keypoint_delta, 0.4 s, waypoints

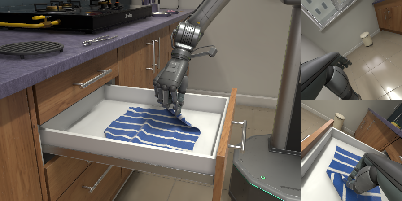R 83 371 888, 7 100 6, -58 9 -81, 0, tips 17 42 148, 21 57 148, 7 52 86, -12 49 76, -25 47 69. L 704 85 401, 0 100 0, 31 0 95, 114, tips 18 13 147, 25 -124 148, 5 -125 149, -15 -125 145, -33 -123 122. Camera 998, 0 35 94, 100 -1 0

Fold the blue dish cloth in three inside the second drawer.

R464509459499497520511499514t501506498i500501500m500500500r500499501l500500500 L500500500
